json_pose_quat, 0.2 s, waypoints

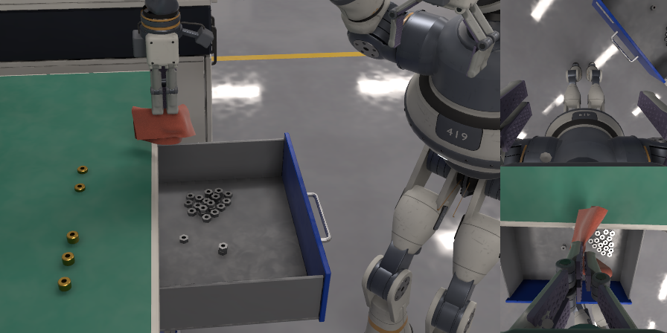R 482 -397 304, 0 -1 -100, -69 -72 1, 2. L 306 3 458, 0 0 -100, 0 -100 0, 120. Camera 1182 328 902, -64 -49 -59, -62 79 2
{"right": {"position": [0.482, -0.397, 0.304], "rotation": [0.006, 0.928, -0.372, 0.004], "gripper": 0.002}, "left": {"position": [0.306, 0.003, 0.458], "rotation": [0.000, 1.000, 0.001, 0.000], "gripper": 0.120}}

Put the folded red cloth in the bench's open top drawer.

{"right": {"position": [0.495, -0.341, 0.297], "rotation": [-0.001, 0.923, -0.384, -0.005], "gripper": 0.000}, "left": {"rotation": [0.001, 1.000, 0.001, 0.001]}}
